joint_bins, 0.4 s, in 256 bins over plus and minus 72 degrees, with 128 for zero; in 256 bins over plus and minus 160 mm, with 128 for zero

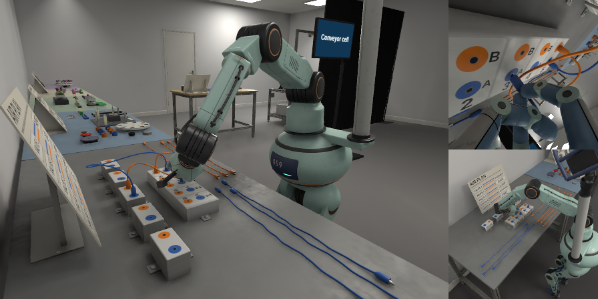R joints -19 56 74 -44 84 143, 508 8 74, -20 -78 -60, -10 -59 80, 14, tips 0 29 102, 6 2 141, -9 0 143. Torso joints 286. Base. Camera 826 714 390, -53 -79 -30, -83 55 1

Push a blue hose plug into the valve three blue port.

129 129 126 128 128 127 37 128 128 128 128 128 128 128 128 128 128 128 128 128
